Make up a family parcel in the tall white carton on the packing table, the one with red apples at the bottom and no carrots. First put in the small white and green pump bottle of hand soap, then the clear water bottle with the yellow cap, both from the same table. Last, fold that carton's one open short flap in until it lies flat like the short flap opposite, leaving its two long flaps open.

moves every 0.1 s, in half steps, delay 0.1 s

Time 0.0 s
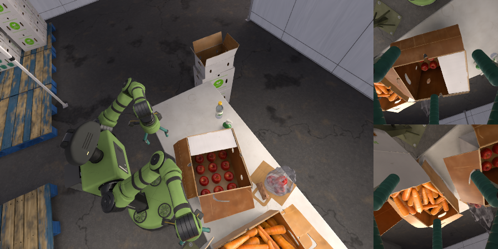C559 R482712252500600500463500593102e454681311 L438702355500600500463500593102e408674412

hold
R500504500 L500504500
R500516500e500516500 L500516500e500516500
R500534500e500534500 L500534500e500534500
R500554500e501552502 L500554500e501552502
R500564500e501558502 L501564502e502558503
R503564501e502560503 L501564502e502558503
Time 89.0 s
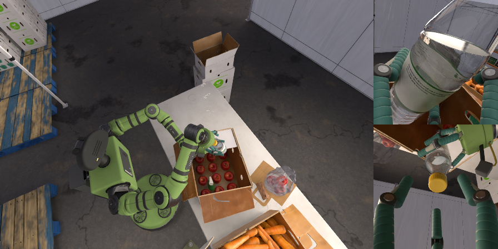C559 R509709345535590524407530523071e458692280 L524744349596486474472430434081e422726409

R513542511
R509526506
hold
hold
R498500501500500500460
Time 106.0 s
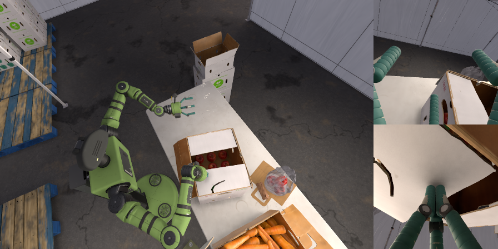C559 R500770321537591517409532528002e460725244 L486737424599500513508421439102e371716450

R500510500
R500510500
R500510500
hold
hold
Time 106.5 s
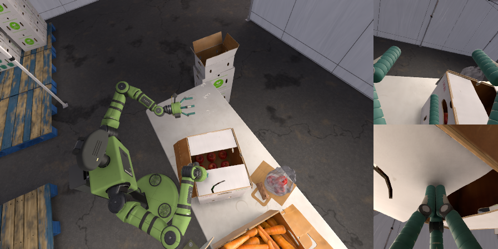C559 R500773321537591518409532528002e460726244 L486737424599500513508421439102e371716450

hold
hold
hold
R500502500
R500504500
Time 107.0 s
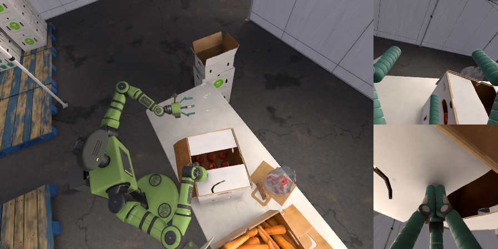C559 R500773321537591518409532528002e460726244 L486737424599500513508421439102e371716450

hold
hold
hold
hold
R496474498
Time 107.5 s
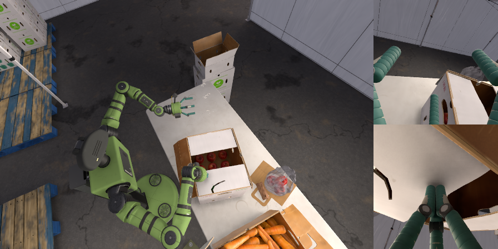C559 R500774321537591518409532528002e460726244 L486737424599500513508421439102e371716450

R488444496500500500540
R476408491500500500540
R461390486500500500540e487450489
R448384480500500500540
R440392478500500500540
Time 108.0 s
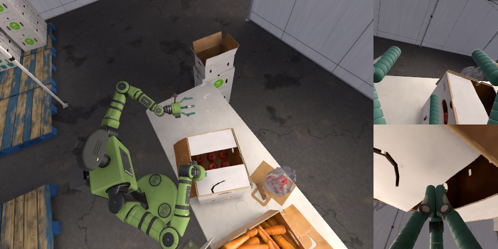C559 R496762320537591518409532528002e459722243 L486737424599500513508421439102e371716450

R445414479500500500540
R456438482500500500540
R474464488498500501540
R487484494498500501540
R497494499498500501540
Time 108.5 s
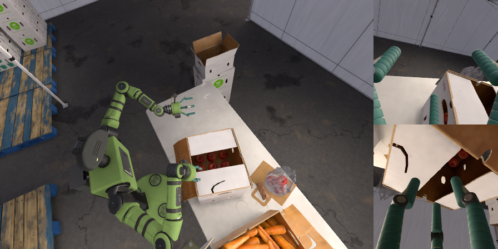C559 R486744316538591518410532528061e456714240 L486737424599500513508421439102e371716450

R499500503500500500518
R501500502
hold
hold
hold
